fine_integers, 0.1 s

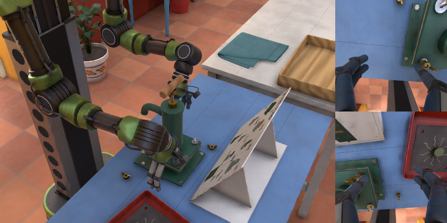R 517 -140 866, 0 0 -100, -1 -100 0, 101, tips 0 -61 146, 12 58 146, -12 58 147. L 394 136 865, 0 0 -100, 0 -100 0, 101, tips 0 60 145, 12 -58 147, -12 -58 146. Base. Camera 928 -741 1737, -42 64 -64, 84 54 -1
51723,-14048,86598,-31392,158,-17,10145,0,-6072,14550,1152,5781,14637,-1151,5787,14679,39438,13566,86479,31380,-22,-3,10078,0,6028,14528,1151,-5750,14665,-1151,-5769,14646,0,0,0

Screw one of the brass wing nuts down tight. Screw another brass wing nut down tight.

49385,-12882,86432,-31394,-6,27,9796,0,-5735,14611,1151,5789,14628,-1152,5770,14667,41804,12530,86524,31419,50,19,9784,0,5642,14592,1152,-5788,14659,-1152,-5806,14640,-1,-9,-2
